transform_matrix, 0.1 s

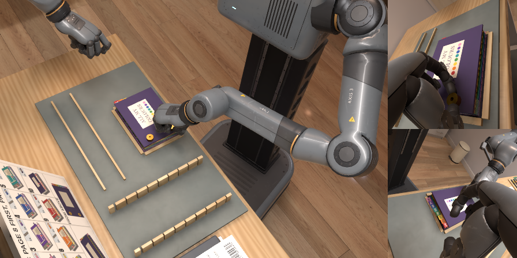R 379 -366 174, 0 0 -100, -31 95 0, 18, tips 17 22 108, 26 70 109, 6 44 75, -13 40 66. L 361 -88 44, 1 -2 -100, -31 95 -2, 6, tips 18 -29 108, 25 -58 109, 6 -45 64, -13 -42 57. Camera 903 356 1091, -47 -31 -83, -63 78 6
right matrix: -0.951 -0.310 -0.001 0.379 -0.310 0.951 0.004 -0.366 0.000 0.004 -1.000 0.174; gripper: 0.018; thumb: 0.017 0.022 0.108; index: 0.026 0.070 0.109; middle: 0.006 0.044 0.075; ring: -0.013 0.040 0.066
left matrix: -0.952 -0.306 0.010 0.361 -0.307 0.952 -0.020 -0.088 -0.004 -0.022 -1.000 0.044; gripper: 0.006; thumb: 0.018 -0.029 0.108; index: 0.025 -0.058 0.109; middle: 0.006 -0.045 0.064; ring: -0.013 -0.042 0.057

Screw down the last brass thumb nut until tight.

right matrix: -0.951 -0.310 -0.001 0.379 -0.310 0.951 0.004 -0.366 0.000 0.004 -1.000 0.175
left matrix: -0.987 -0.162 0.007 0.361 -0.162 0.986 -0.021 -0.089 -0.003 -0.022 -1.000 0.043; gripper: 0.000; thumb: 0.018 -0.032 0.106; index: 0.024 -0.050 0.105
